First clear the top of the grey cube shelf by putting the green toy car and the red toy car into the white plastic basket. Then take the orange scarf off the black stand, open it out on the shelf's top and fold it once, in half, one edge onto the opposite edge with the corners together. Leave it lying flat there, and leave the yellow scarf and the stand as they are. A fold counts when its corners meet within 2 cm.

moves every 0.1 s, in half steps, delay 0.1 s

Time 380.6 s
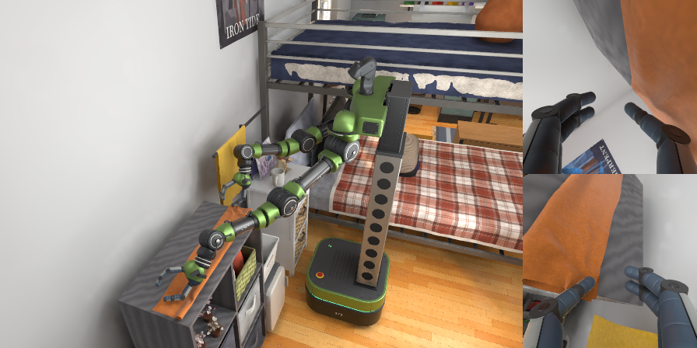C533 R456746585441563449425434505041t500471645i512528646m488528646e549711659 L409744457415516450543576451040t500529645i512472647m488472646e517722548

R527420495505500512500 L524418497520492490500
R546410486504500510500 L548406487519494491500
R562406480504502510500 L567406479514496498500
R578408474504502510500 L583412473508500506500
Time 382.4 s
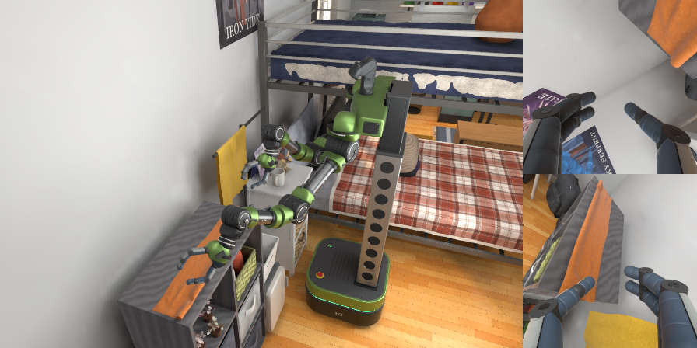C533 R482715575431553451437423506040t500471645i512528646m488528646e562725649 L436715447416522450543583464040t500529645i512472647m488472646e528726539

hold
hold
hold
hold
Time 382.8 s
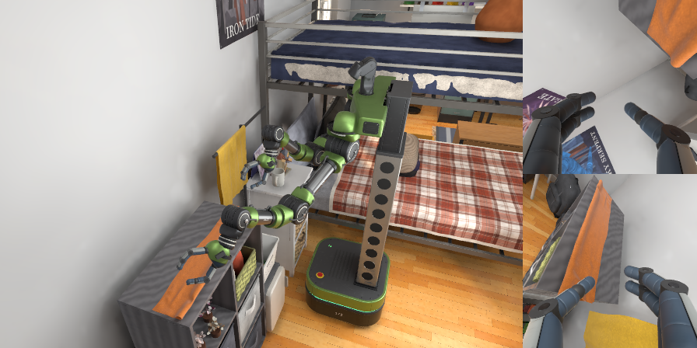C533 R482715575431553451437423506040t500471645i512528646m488528646e562725649 L436715447416522450544583464040t500529645i512472647m488472646e528726539

hold
hold
hold
hold
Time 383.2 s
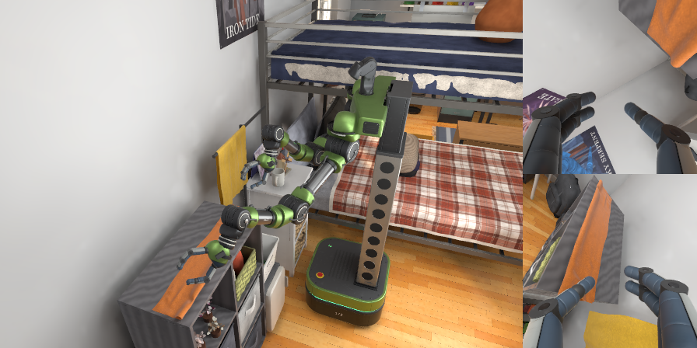C533 R482715575431553451437423506040t500471645i512528646m488528646e562725649 L436715447416522450543583464040t500529645i512472647m488472646e528726539

hold
hold
hold
hold
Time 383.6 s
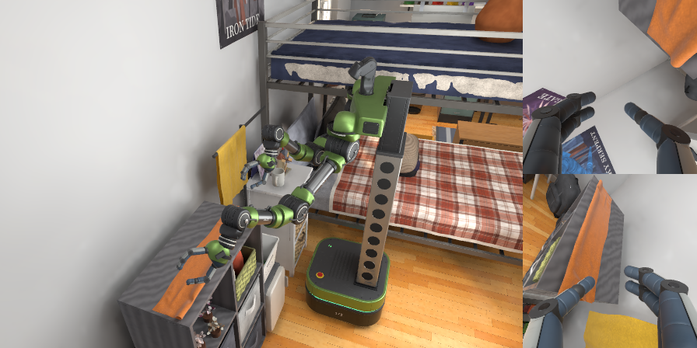C533 R482715575431553451437423506040t500471645i512528646m488528646e562725649 L436715447416522450543583464040t500529645i512472647m488472646e528726539

done
